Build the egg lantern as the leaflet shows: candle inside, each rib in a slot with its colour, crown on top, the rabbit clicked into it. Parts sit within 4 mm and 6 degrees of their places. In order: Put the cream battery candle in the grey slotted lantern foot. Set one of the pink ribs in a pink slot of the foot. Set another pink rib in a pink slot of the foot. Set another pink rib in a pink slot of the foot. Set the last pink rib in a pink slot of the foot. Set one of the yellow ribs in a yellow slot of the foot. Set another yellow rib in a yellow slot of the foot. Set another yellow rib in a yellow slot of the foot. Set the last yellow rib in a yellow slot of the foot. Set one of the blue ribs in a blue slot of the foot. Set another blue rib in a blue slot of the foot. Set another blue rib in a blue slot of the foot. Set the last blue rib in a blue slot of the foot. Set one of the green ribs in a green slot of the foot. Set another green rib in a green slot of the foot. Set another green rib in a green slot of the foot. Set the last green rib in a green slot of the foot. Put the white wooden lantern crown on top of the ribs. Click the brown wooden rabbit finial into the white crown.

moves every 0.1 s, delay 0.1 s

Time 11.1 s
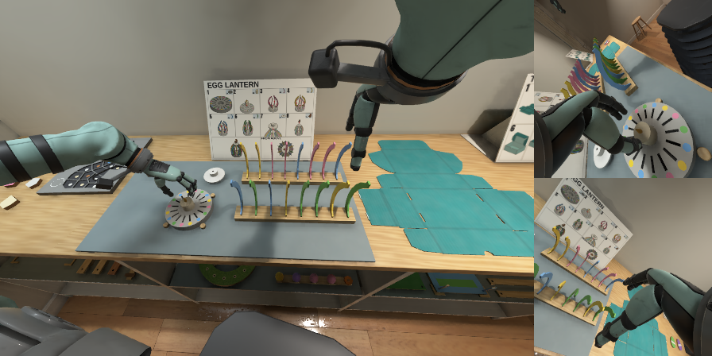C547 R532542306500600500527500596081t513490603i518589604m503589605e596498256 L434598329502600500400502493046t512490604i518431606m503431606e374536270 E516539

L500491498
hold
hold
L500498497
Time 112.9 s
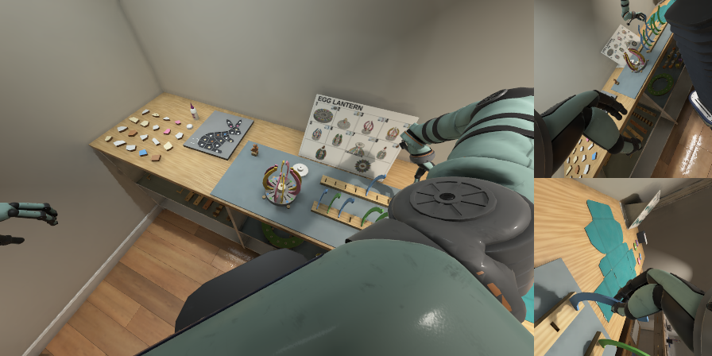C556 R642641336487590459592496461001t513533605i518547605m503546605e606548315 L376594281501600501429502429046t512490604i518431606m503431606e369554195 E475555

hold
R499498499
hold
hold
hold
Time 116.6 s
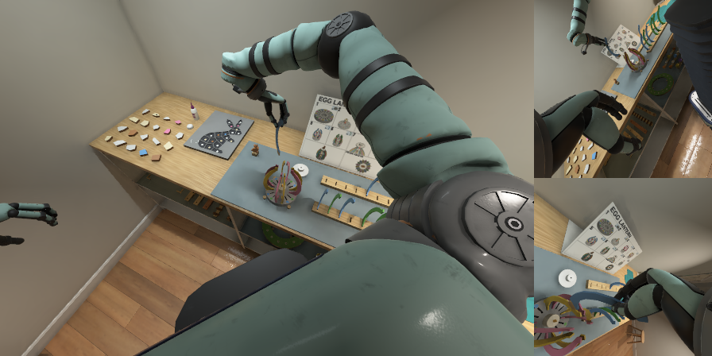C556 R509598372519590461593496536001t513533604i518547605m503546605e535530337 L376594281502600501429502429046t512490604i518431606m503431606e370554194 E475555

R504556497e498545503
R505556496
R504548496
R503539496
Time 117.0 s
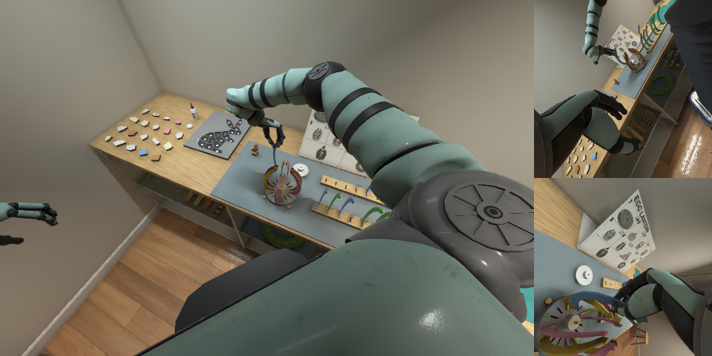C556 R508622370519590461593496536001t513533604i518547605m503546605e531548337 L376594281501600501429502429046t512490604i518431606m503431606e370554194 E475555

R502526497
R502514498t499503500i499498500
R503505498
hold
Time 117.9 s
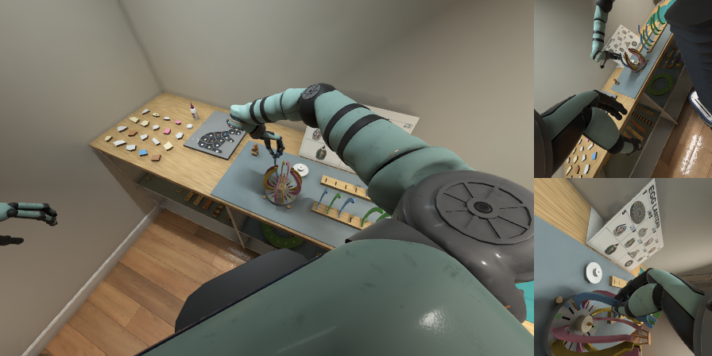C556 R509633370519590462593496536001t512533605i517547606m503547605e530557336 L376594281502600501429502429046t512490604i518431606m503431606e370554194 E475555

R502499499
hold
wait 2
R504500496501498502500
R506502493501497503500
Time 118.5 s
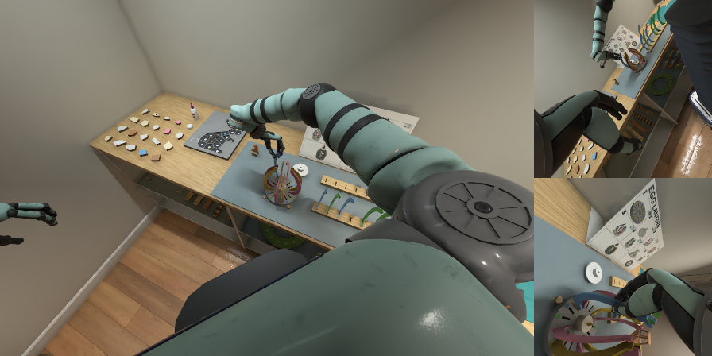C556 R509633369518591462593497537001t512533605i517547606m503547605e530557336 L376594281502600501429502429046t512490604i518431606m503431606e370554194 E475555

R508502491500498504500
R507502491500498504500
R505501494500499503500
R503500496500499502500
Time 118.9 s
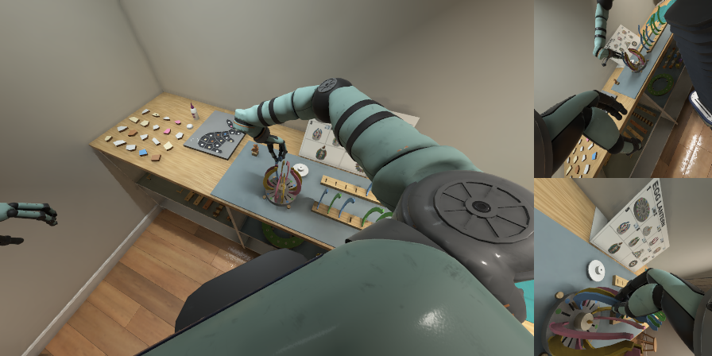C556 R511634366515592464591501540001t512533605i517547606m503547605e537556338 L376594281502600501429502429046t512490604i518431606m503431606e370554194 E475555

R502500497
hold
R502500500
hold
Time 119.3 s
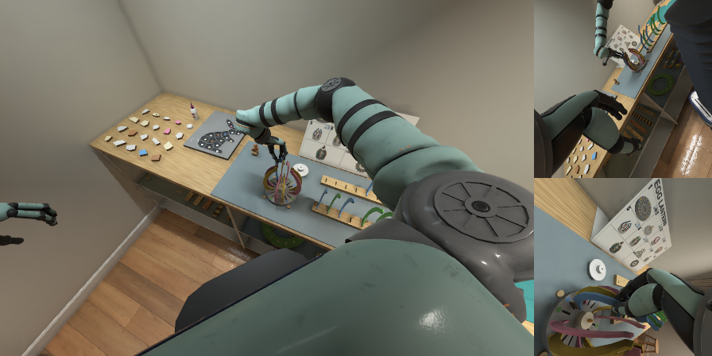C556 R512635365514592464591502541001t512533605i517547606m503547605e539556338 L376594281502600501429502429046t512490604i518431606m503431606e370554194 E475555

hold
R501499499
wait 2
R500500499
R499500499
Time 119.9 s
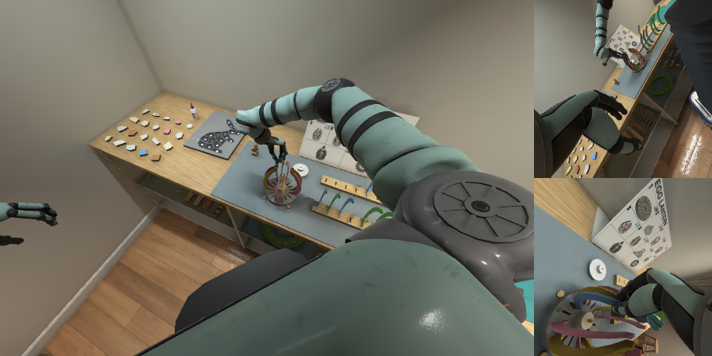C556 R512635365514592464591502541001t512533605i517547606m503547605e539556338 L376594281502600501429502429046t512490604i518431606m503431606e370554194 E475555

R500501499
R501501499
R502502499
R502503499
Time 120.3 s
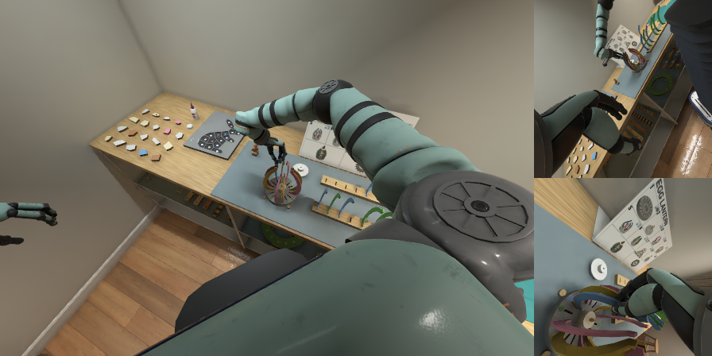C556 R511636365514592463591502541001t512533605i517547606m503547605e538557338 L376594281502600501429502429046t512490604i518431606m503431606e370554194 E475555

hold
hold
hold
hold
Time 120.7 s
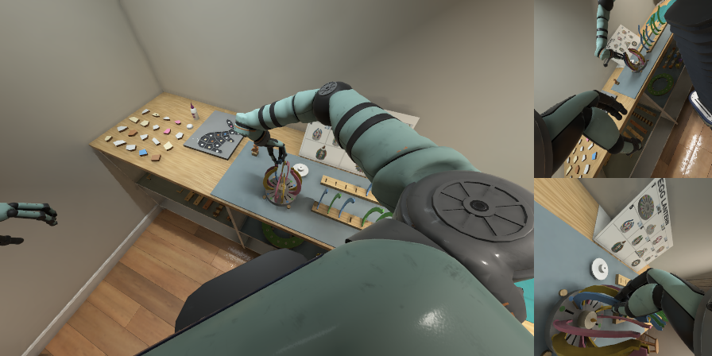C556 R511637365514592463591502541001t512533605i517547606m503547605e538557338 L376594281502600501429502429046t512490604i518431606m503431606e370554194 E475555

hold
R502500500
hold
hold
R501499499
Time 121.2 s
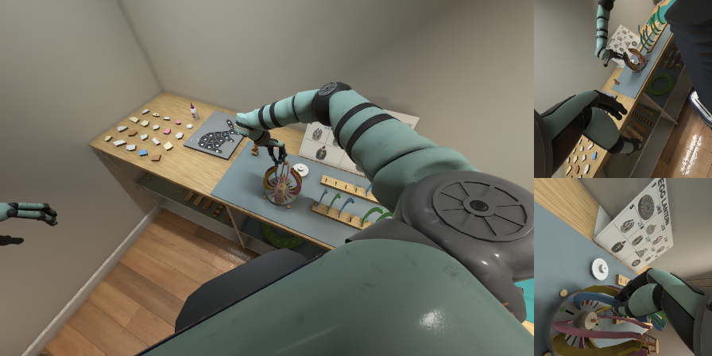C556 R511637365514592464591502541001t512533605i517547606m503547605e538558338 L376594281502600501429502429046t512490604i518431606m503431606e370554194 E475555

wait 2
R501502499
R502504499m500499500
R502505499t500501500i500499500m500499500
R501504499t500499500i500501500m500501500
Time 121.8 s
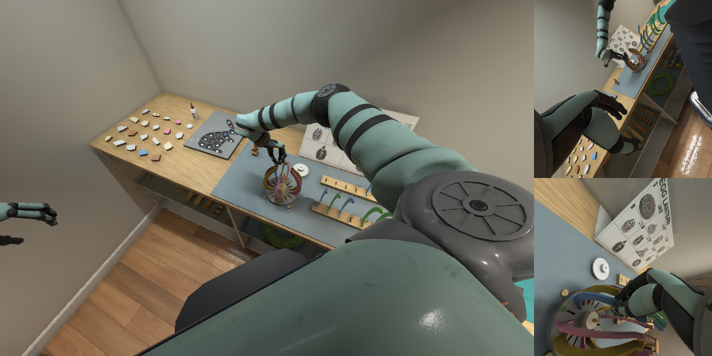C556 R511639365514592464591502541001t512533605i517547606m503547605e538559338 L376594281502600501429502429046t512490604i518431606m503431606e370554194 E475555

R501502500t500499500i500502500m500502500
R502501500t500498500i500503500m500503500
R502500499t500497500i500503500m500504500
R501498499t500496500i500503500m500505500
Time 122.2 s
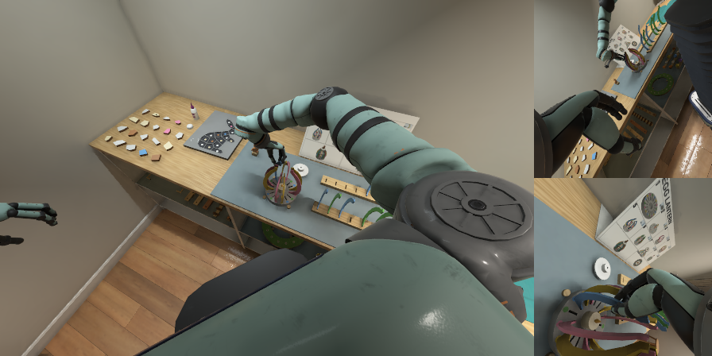C556 R511640365514592463591502541004t512531605i517549606m503547605e537560337 L376594281502600501429502429046t512490604i518431606m503431606e370554194 E475555

R501495500i500501500m500505501
R501490503m500505501
R499479507i500499500m500504501
R498469511t500497500i500501500m500503500
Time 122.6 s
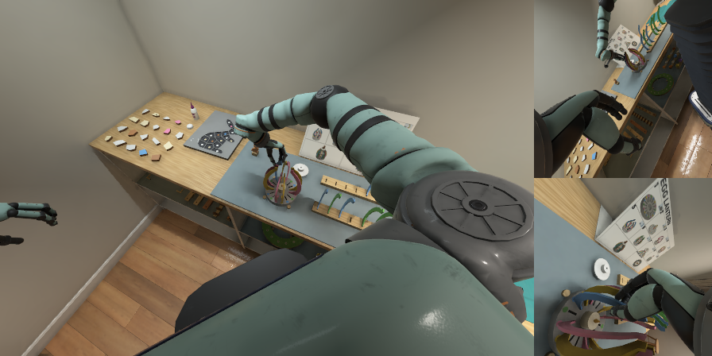C556 R511638366514592464591502541011t512528605i517551606m503551605e537558337 L376594281502600501429502429046t512490604i518431606m503431606e370554194 E475555

R503464512500502500500t501496500i500503500e503481502
R512464511500504500500t501497499
R531475505500507500500
R549488498500511499500t500500499m500499500
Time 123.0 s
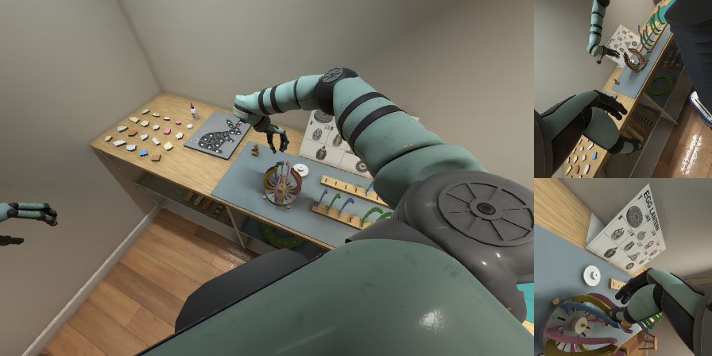C556 R512624371513592463592502538016t512525605i517553606m503554605e539550339 L376594281502600501429502429046t512490604i518431606m503431606e370554194 E475555

R560495493499513499500
R564498491499514499500
R565500491499514498500i501500500
R565500491499514498500
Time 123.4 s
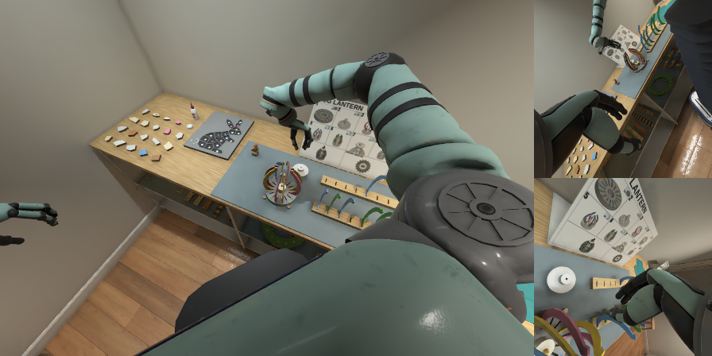C556 R536621369507592461598501521016t513525604i517554606m503553605e560544339 L376594281502600501429502429046t512490604i518431606m503431606e370554194 E475555

R564500490499514499500e546499487
R563499490499514499500
R563499491499514498500
R564500491499514498500
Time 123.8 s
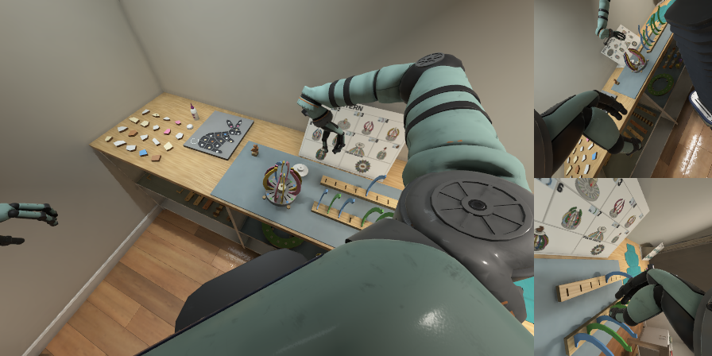C556 R564622365500592460600500499016t512525604i518554606m503553605e580543333 L376594281502600501429502429046t512490604i518431606m503431606e370554194 E475555

R564499491499514499500
R563499491499514499500
R562500490499514499500
R559501490499513499500
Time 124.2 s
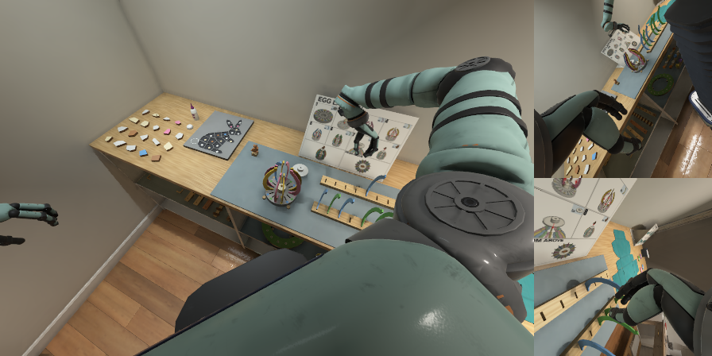C556 R591622361492591459597498477016t512525604i518554606m503553605e593542326 L376594281502600501429502429046t512490604i518431606m503431606e369554194 E475555

R546508488499510498500
R531517486500507498500
R514525485
R500530484501501500500
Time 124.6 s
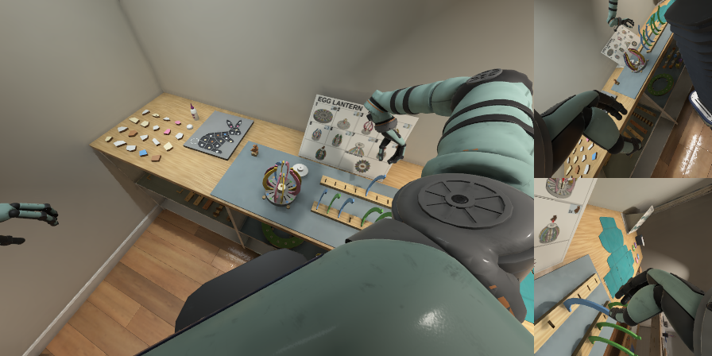C556 R612627357487590459592496461016t512525604i518554606m503553605e598545322 L376594281501600501429502429046t512490604i518431606m503431606e369555195 E475555

R496528486
R496522489500500500500t500502500i500496500m500497500
R497513492t500504500i500494500m500495500
R499506495t500504500i500494500m500495500
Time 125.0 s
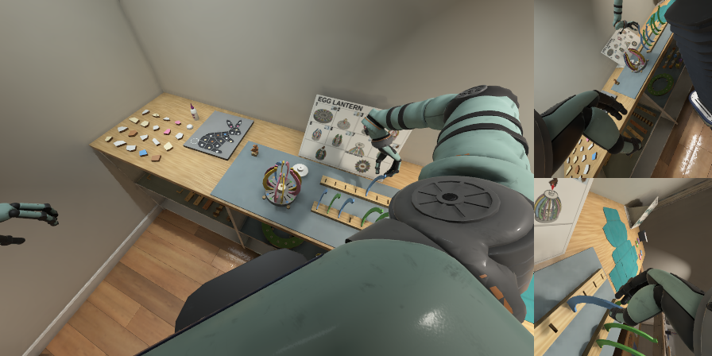C556 R611639351486590460592496460015t512525604i518553606m503553605e599551321 L376594281501600501429502429046t512490604i518431606m503431606e369555195 E475555

R500502498t500504500i500493499m500495500
R500500499t500504500i500493500m500495500
Rt500504500m500495500
R500499498t500504500m500495500
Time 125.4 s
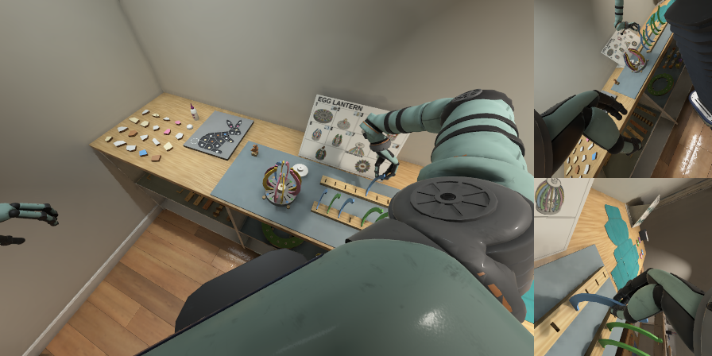C556 R611641350486590460592496460003t513530604i518545606m503546605e599553321 L376594281501600501429502429046t512490604i518431606m503431606e369555195 E475555

Rt500502499i499497498m500500499
R500499499i499498499
hold
Rt501503499
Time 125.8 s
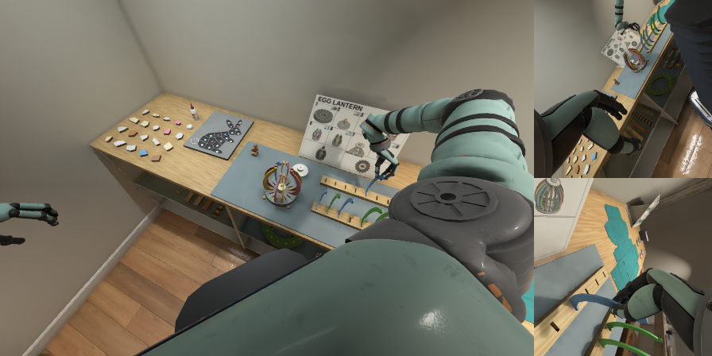C556 R611641350486590460592496460002t512530604i518544605m503545605e599553321 L376594281501600501429502429046t512490604i518431606m503431606e369555195 E475555

R501496499
R500492499
R500482499
R500468498
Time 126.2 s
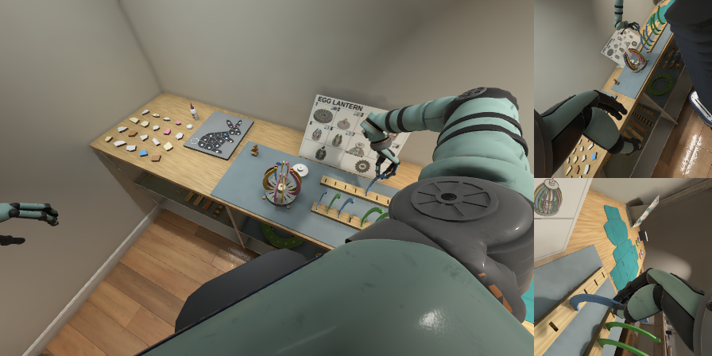C556 R611639350486590460592496461002t513530604i518544606m503545605e599552321 L376594281501600501429502429046t512490604i518431606m503431606e369555195 E475555

R499454497500502500500
R498444494500504500500
R497439490499507500500
R495436487499510500500
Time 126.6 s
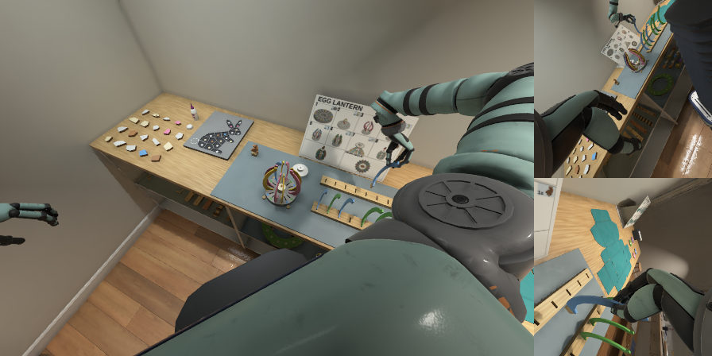C556 R610618348485591461590496457002t513530604i518544606m503546605e604539316 L376594281501600501429502429046t512490604i518431606m503431606e369554194 E475555

R489441488499511501500
R481450491499512501500
R468465498499514500500
R453482507498515500500
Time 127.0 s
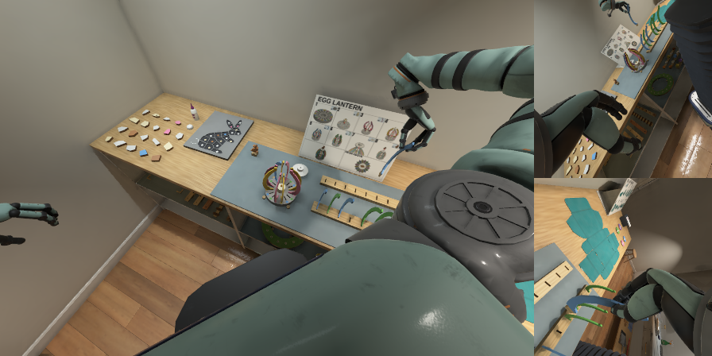C556 R603595345478591465581497442002t513530604i518544606m503546605e609528307 L376594281501600501429502429046t512490604i518431606m503431606e369555195 E475555

R442493512498515500500
R437497514499515500500
R436498514499516501500
R436498513500516501500t500502500m500499500
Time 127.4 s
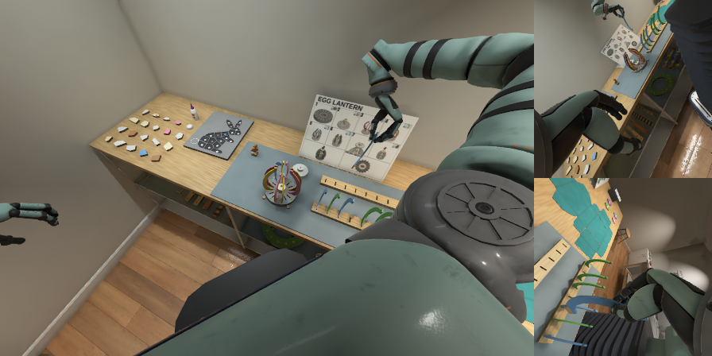C556 R578592350471591470566496425002t513530604i518544606m503546605e602529315 L376595281501600501429502429046t512490604i518431606m503431606e369555195 E475555

R437499512500516501500
R437499512500516501500
R441503512500515501500
R449512510500513501500
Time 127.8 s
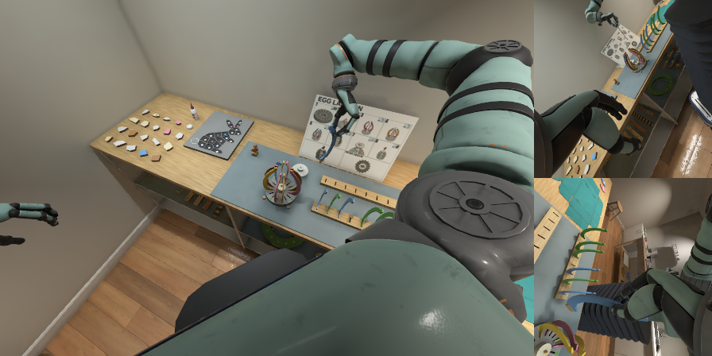C556 R550592357465591477547496412002t513530605i518544606m503545605e592536326 L376594281501600501429502429046t512490604i518431606m503431606e369554195 E475555

R463526506500509501500
R480543502500505501500
R491554499
R495558498
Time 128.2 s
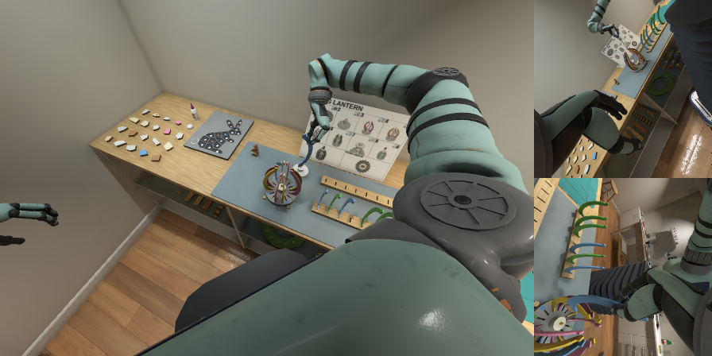C556 R536607359463591480537495407002t513530605i518544606m503545605e583549332 L376595281502600501429502429046t512490604i518431606m503431606e370554194 E475555

R497554498
R498546497
R498534498
R499520498
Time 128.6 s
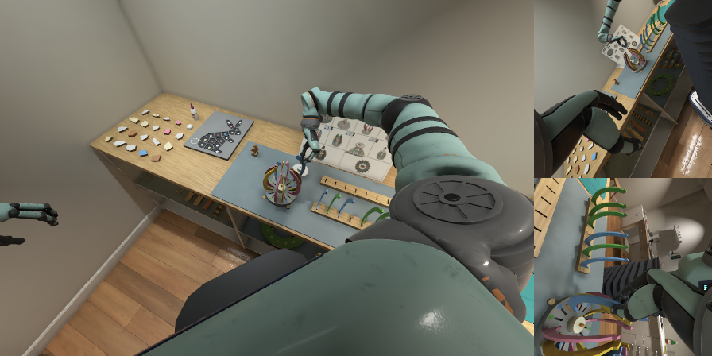C556 R534631359462590480537495407002t513530605i518544606m503545605e577564333 L376594281501600501429502429046t512490604i518431606m503431606e369554194 E475555

R500509498
hold
hold
R501499499
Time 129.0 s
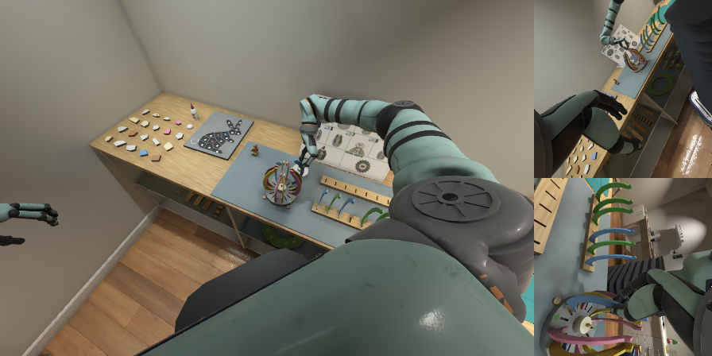C556 R534633358462591481537496407002t513530605i518544606m503545605e576565332 L376595281502600501429502429046t512490604i518431606m503431606e370554194 E475555

hold
R499500499500501500500
R496501497500502501500
R495502496499503501500
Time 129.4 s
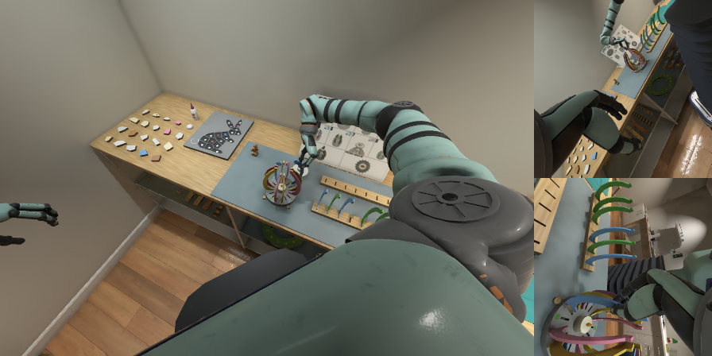C556 R533634358462590481536496407002t513530605i518544606m503545605e576566332 L376595281501600501429502429046t512490604i518431606m503431606e369554194 E475555

R495502495499503501500
R496501496499502501500
R498500497499502501500
R499500498
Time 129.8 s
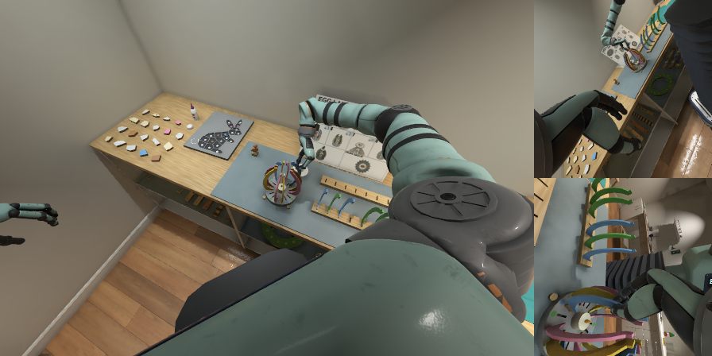C556 R531635357460590481532495406002t513530605i518544606m503545605e576568332 L376594281502600501429502429046t512490604i518431606m503431606e370554194 E475555

R500500499
R500500499
R500500499
hold
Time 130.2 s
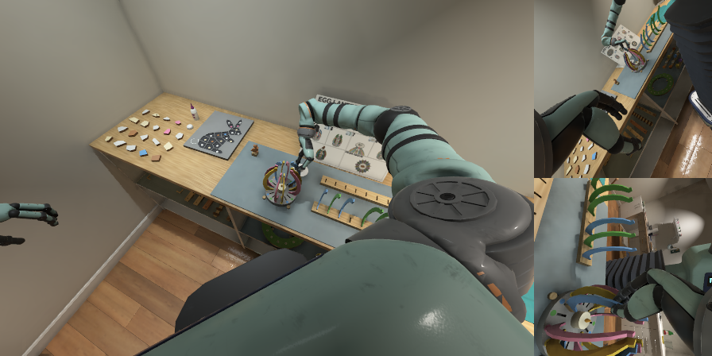C556 R531635357459589481532495405002t513530605i518544606m503545605e576568332 L376595281501600501429502429046t512490604i518431606m503431606e369554194 E475555

R501499499
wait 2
R501500498
R501500497
R501500498
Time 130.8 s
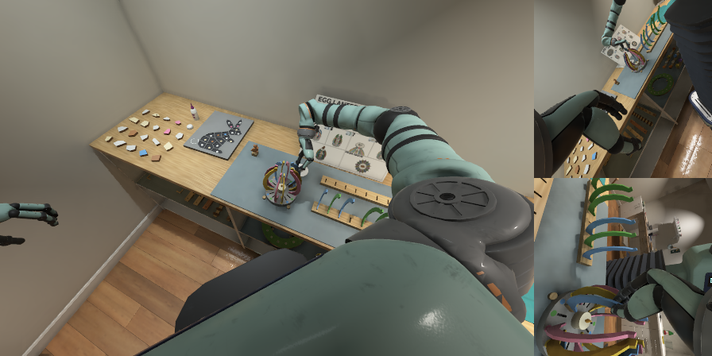C556 R531636356459589481532495405002t513530605i518544606m503545605e576568332 L376595281502600501429502429046t512490604i518431606m503431606e370554194 E475555

R501501499
R501503499
R501503499
R501502499
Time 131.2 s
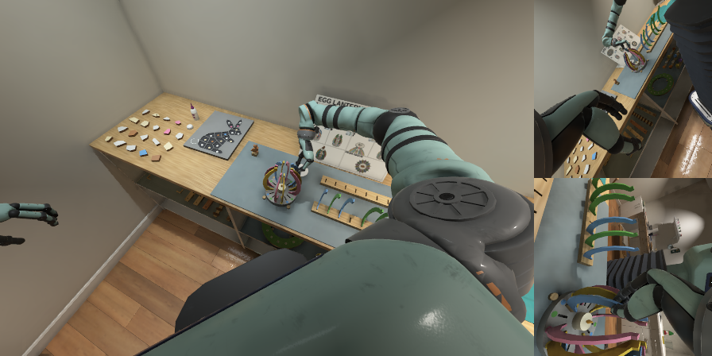C556 R531637356459589481532495405002t513530605i518544606m503545605e576569332 L376595281501600501429502429046t512490604i518431606m503431606e369554194 E475555

R501500499
hold
hold
R501501499
